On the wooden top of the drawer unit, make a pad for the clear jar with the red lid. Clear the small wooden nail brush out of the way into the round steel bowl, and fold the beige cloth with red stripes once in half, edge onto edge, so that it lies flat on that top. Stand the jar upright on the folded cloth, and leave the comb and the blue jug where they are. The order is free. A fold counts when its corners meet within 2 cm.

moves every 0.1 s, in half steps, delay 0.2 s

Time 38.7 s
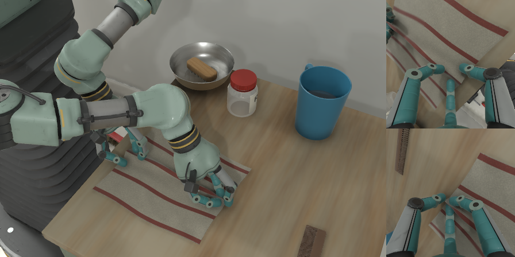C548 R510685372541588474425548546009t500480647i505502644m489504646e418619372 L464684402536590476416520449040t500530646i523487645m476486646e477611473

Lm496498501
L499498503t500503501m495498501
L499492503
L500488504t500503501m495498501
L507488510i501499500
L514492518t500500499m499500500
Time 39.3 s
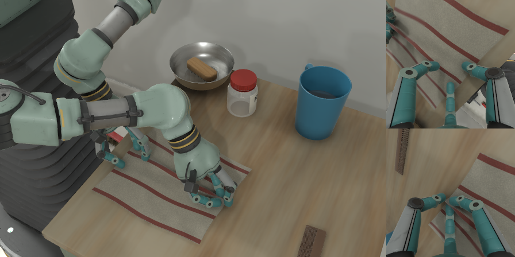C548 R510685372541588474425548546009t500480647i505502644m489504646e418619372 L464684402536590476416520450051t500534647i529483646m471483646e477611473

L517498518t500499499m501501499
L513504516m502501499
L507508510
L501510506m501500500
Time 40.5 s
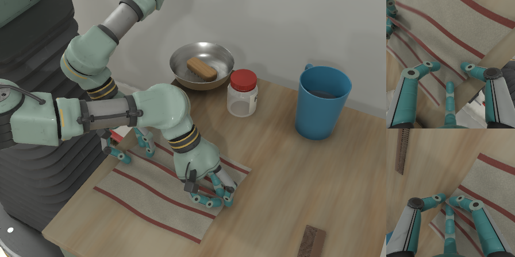C548 R510685372541588474425548546009t500480647i505502644m489504646e418619372 L466684404536590475416520450041t500528647i525485647m476484647e480610476

L497504506t500483492i478513488m520513489
Lt500478490i473515484m525516484
L495500503t500490496i487507493m512508493
L496498502498500501500t500500502i501500502m499500502
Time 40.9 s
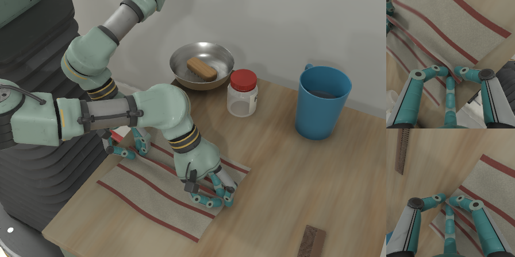C548 R510685372541588474425548546009t500480647i505502644m489504646e418619372 L466685405536590475416519449005t500513641i508496640m492495640e480611477

Lt500503503i505498505m495498504
Lt500504503i506497505m495498504
Lt500503502m496498503
hold
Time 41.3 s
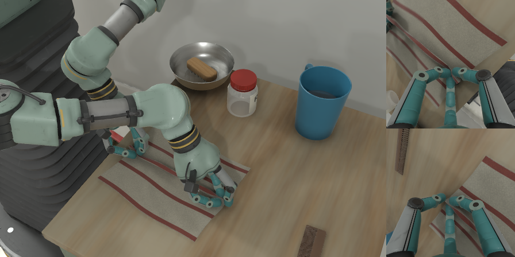C548 R510685372541588474425548546009t500480647i505502644m489504646e418619372 L466685405536590474416519449007t500513644i509495643m490494643e480612477

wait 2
L497490504t500502501i502499501m498499501
L500484504t500507502i507496502m493496502
L501482506t500513502i513493502m488493502
L506484506498500501500t500513501i513493502m487493502
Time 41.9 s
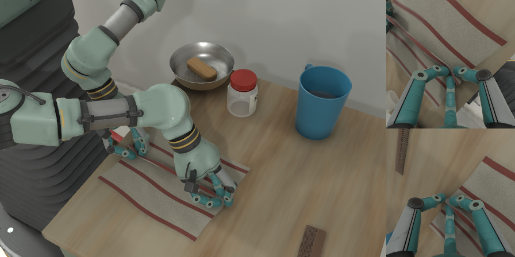C548 R510685372541588474425548546009t500480647i505502644m489504646e418619372 L466685405536590474416519449012t500515645i511493644m488493644e480612477

L506488508496500502500m491495501
L507490510495500503500
L507494510495500503500
L506496508495500503500
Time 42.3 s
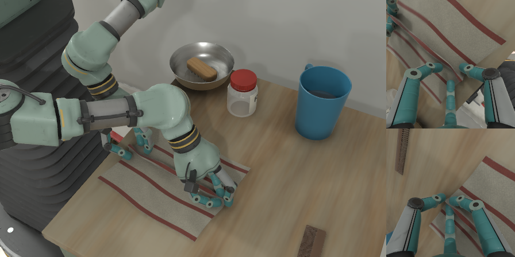C548 R510685372541588474425548546009t500480647i505502644m489504646e418619372 L466683406535590474416518449040t500529647i524486647m476486647e481610479

L506498506
L503500505
L500504504
L499510503
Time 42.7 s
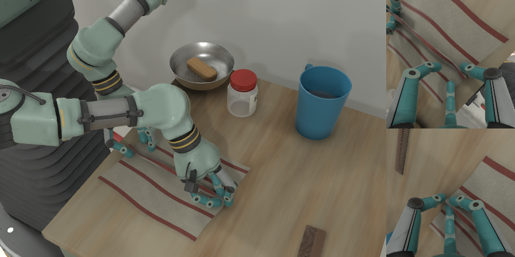C548 R510685372541588474425548546009t500480647i505502644m489504646e418619372 L468682407534590471416515449043t500530646i525485647m474485647e483611482

L497508499
L494504494
L491500491
L490500489
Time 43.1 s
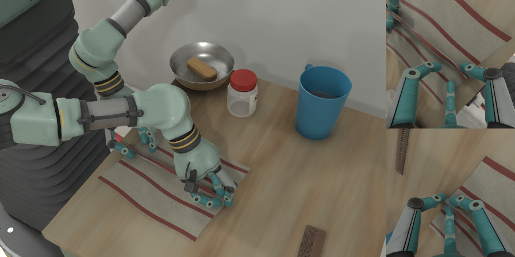C548 R510685372541588474425548546009t500480647i505502644m489504646e418619372 L468684407534590471416515449043t500530646i525485647m475485646e483612482

L492496493
L494492497502500499500m498501501
L489492501506500494500m497501501
L485494501508500494500
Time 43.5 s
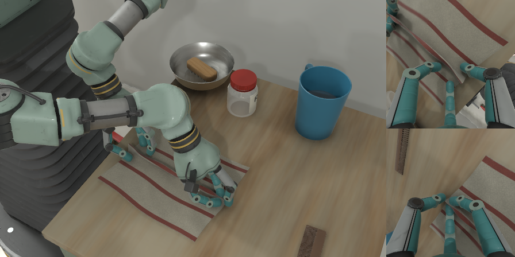C548 R510685372541588474425548546009t500480647i505502644m489504646e418619372 L467684405534590471416515449043t500530646i525485647m476484646e482612480

L486498503508500494500m500500499
hold
Lm501500500
hold
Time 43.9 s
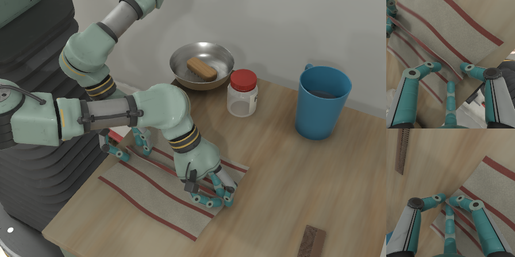C548 R510685372541588474425548546009t500480647i505502644m489504646e418619372 L465683405536590475416520449044t500530646i525485647m473485647e480610477

hold
L500500504496500502500
L501502506493500504500
hold
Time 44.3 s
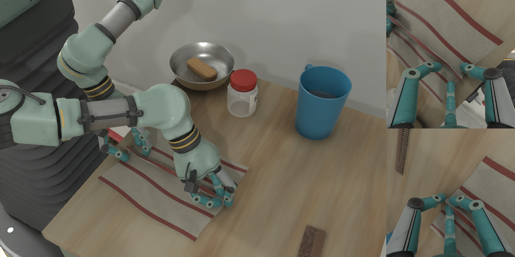C548 R510685372541588474425548546009t500480647i505502644m489504646e418619372 L465684405537590476416521449043t500530646i525485647m474485647e479610476

hold
Lm499499500
hold
Lm498499500
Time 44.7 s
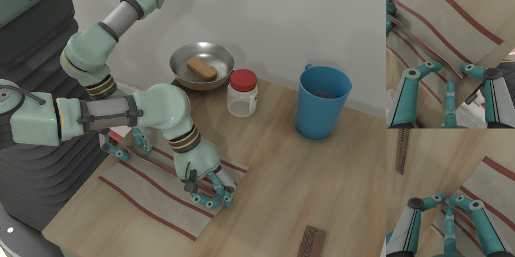C548 R510685372541588474425548546009t500480647i505502644m489504646e418619372 L465684406535590473416518449043t500530646i525485647m475486647e481611478

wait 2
Lt500493503i507496500m506504502
Lt500492502
Lt500490501m506504501
Lt500486498m508505500
Lt500485497m509505499
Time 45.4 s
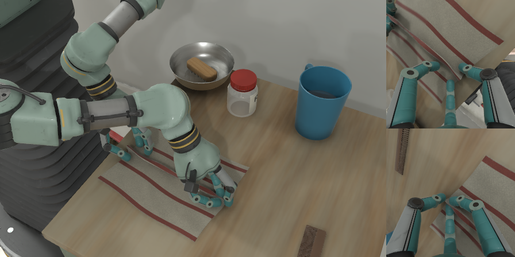C548 R510685372541588474425548546009t500480647i505502644m489504646e418619372 L465684406535590473416518449040t500525649i530483647m479487647e481611478

Lt500485496m509505498
Lm510506497
Lt500495498m510506496
hold
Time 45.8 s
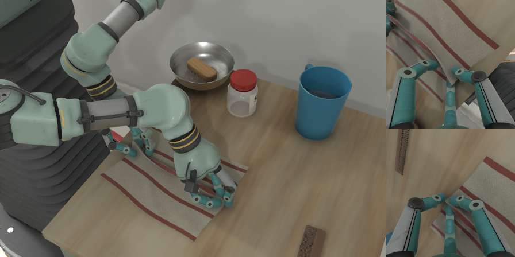C548 R510685372541588474425548546009t500480647i505502644m489504646e418619372 L465684406535590473416518449022t500506645i532481647m489493647e481611478

hold
R495474498 L494478497
R492450493 L487456489
R489426488 L481434481
R486418482 L475426475
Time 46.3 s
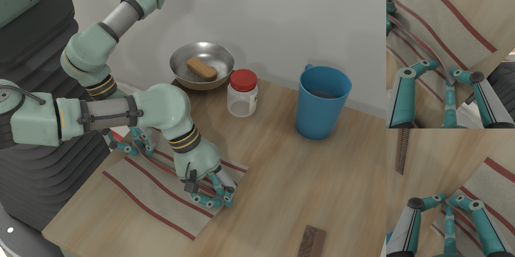C548 R510685372540588474425548546009t500480647i505502644m489504646e418619372 L465684406535590473416518449021t500506645i532481647m491494647e481611478

R482416478 L472424469
R479418473 L471424466
R477424469 L471430461
R477430465 L470434460
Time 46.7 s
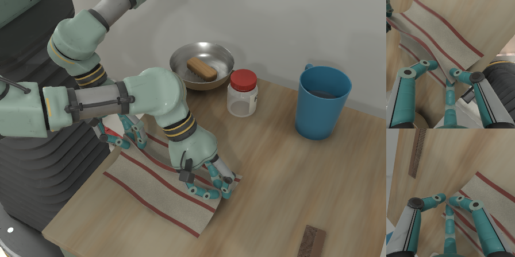C548 R508670368541587474425549546009t500480647i505502644m489504646e415609367 L461671401535590473416518449021t500506645i532481647m491494647e477600473

R476434463 L468442456
R473440462 L466446457
R475450466 L471456461
R480464475 L476466472
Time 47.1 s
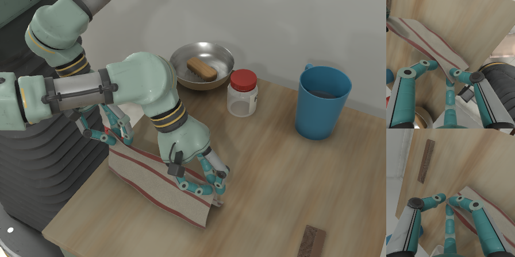C548 R504659361541587474425548546009t500480647i505502644m489504646e410602363 L456660393535590473416518449021t500506645i532481647m491494647e470594467

R488478486 L485480485
hold
hold
hold
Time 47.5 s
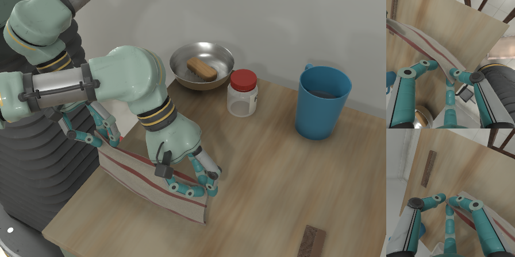C548 R501653357541588474425548546008t500480647i505502644m489504646e407600361 L452655388535590473416518449021t500506645i532481647m491494647e467591463

hold
hold
hold
R506508515 L505508513
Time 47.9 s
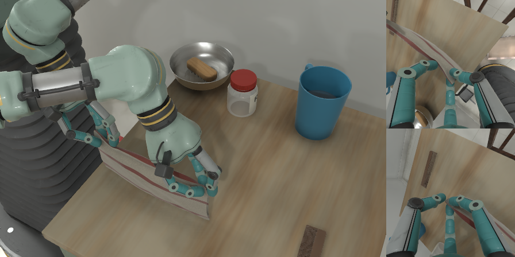C548 R501653357541588474425548546008t500480647i505502644m489505646e407599361 L452655388535590473416518449021t500506645i532481647m491494647e467591464

R512520527 L513518525
R522530542 L522526538
R526530550 L526526545
R530526552 L529524550
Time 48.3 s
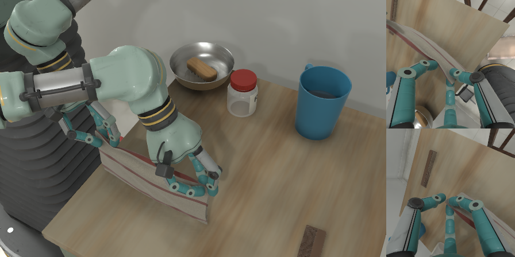C548 R502654358541588474425548546008t500480647i505502644m489505646e408600362 L453656389535590473416518449021t500506645i532481647m491494647e468592465

R528522553 L527522551
R527522551 L526522550
R527524551 L525522548
R527528551 L527526547
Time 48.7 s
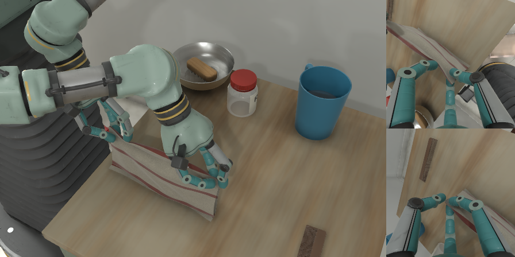C548 R507660366540588474425548546008t500480647i505502643m489505646e414603367 L458661397535590473416518449021t500506645i532481647m491494647e474594471

R526532550 L527528547
R524536546 L524532546
R524536546 L522534542
R523536544 L522536542
